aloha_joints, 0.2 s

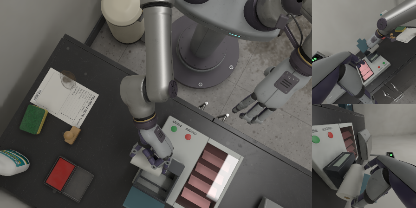R joints -20 41 67 9 23 -94, 729 -59 1060, 76 -10 -64, 15 99 3, 55, tips 18 -2 138, 27 106 140, 5 32 78, -11 28 71. L joints -40 7 91 -33 62 30, 449 118 1202, 0 0 -100, -97 24 0, 106, tips 17 12 136, 28 -115 137, 6 -116 138, -18 -116 134. Camera 631 -78 1888, -9 -3 -100, -38 92 0
[-0.698, 0.124, 1.584, -0.576, 1.086, 0.526, 1.00, 0.017, 0.012, 0.136, 0.028, -0.115, 0.137, 0.006, -0.116, 0.138, -0.018, -0.116, 0.134, -0.350, 0.717, 1.163, 0.153, 0.397, -1.639, 0.52, 0.018, -0.002, 0.138, 0.027, 0.106, 0.140, 0.005, 0.032, 0.078, -0.011, 0.028, 0.071]

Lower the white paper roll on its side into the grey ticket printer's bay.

[-0.698, 0.124, 1.583, -0.575, 1.086, 0.525, 1.00, 0.017, 0.012, 0.136, 0.028, -0.115, 0.137, 0.006, -0.116, 0.138, -0.018, -0.116, 0.134, -0.372, 0.819, 1.037, 0.139, 0.356, -1.608, 0.37, 0.019, 0.018, 0.139, 0.027, 0.087, 0.142, 0.005, 0.032, 0.078, -0.011, 0.028, 0.070]
